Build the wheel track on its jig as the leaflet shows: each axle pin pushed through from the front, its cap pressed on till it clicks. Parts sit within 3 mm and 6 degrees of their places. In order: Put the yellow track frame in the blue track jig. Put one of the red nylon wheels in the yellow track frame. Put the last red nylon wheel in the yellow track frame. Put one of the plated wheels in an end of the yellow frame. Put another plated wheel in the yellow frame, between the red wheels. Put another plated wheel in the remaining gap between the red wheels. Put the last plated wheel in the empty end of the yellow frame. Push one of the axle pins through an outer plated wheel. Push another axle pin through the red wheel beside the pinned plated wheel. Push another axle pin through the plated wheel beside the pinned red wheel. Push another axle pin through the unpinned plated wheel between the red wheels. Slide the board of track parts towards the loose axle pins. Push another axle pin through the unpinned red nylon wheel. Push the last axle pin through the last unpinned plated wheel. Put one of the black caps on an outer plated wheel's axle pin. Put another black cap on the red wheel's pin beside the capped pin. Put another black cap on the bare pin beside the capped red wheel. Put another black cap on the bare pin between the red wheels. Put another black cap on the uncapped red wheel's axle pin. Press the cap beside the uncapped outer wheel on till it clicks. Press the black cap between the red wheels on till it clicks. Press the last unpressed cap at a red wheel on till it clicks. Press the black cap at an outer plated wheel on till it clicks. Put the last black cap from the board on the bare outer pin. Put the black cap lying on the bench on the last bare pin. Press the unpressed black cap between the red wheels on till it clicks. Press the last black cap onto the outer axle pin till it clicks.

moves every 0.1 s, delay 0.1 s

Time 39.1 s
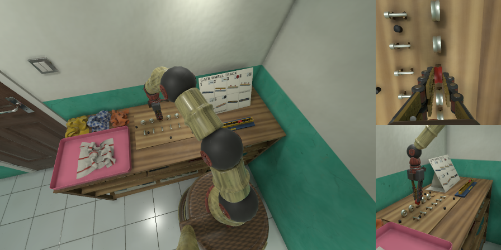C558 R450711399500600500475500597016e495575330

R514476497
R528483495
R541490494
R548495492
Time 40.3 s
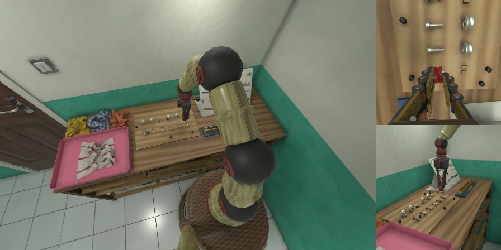C558 R501703390499600500475500597016e523556322

R548497492
R548498492
R549498491
R549497491
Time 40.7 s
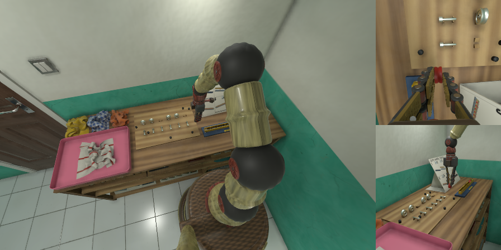C558 R522703386499600500475500597016e533553319

R549497491
R547497492
R545497492
R540497493
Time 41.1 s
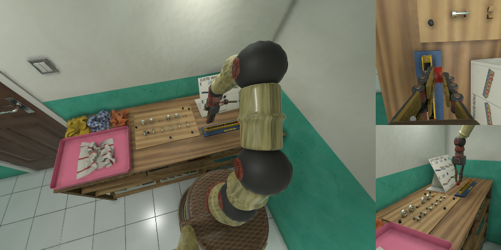C558 R542702383499600500475500597016e543551317

R535498493
R528501495
R520505496
R512509498
